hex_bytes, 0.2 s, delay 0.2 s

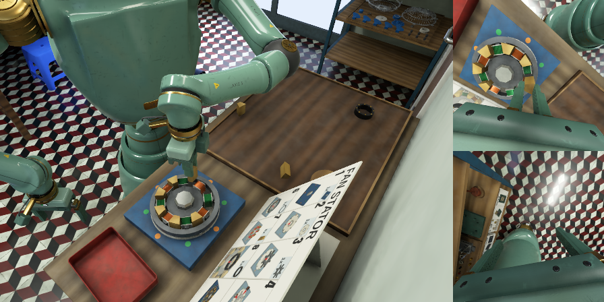R -467 804 442, 0 100 0, -100 0 1, 108. L -77 563 440, 1 100 0, 23 -1 97, 18. Base. Camera 1491, 1 75 66, 100 -1 0

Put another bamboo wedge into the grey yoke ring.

8008008008008008000558027FD821800800800EA0800800800
